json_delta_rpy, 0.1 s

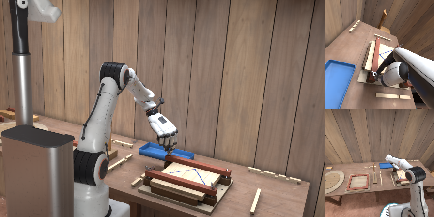R 671 -41 128, 17 -1 -98, -31 -95 -4, 0, tips 23 58 176, 24 83 179, 9 64 89, -14 61 79, -32 59 72. Base. Camera -825 -661 790, 88 39 -27, 42 -91 6

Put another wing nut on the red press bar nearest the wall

{"arm": {"position": {"x": 2.6, "y": 1.5, "z": -0.5}, "rotation": {"roll": 1.0, "pitch": 1.7, "yaw": 0.1}, "index": {"index_x": -0.4, "index_y": 1.1, "index_z": 0.1}}}
